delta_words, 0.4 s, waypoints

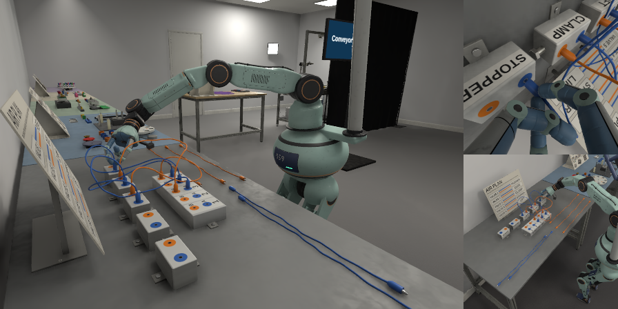R -393 308 894, -10 56 -82, -6 -83 -56, 15, tips 0 29 101, 8 0 143, -9 1 143. Base. Camera 390, 0 30 95, 100 -1 0

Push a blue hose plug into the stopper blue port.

R down 18 away 2 tipaway 0 open 5t500500500i479496486m522496486 B500500500
